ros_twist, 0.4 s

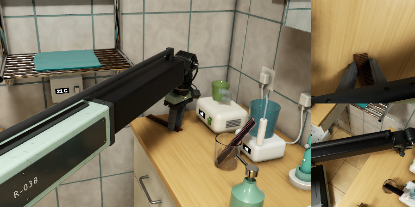R 954 4 15, 3 11 -99, -95 30 0, 31. Camera -60 -388 584, 83 39 -41, 43 -90 3

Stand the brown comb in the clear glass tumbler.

twist: {linear: {x: 0.029, y: -0.020, z: 0.050}, angular: {x: 0.51, y: -0.57, z: -0.13}}
gripper: {position: 0.025}
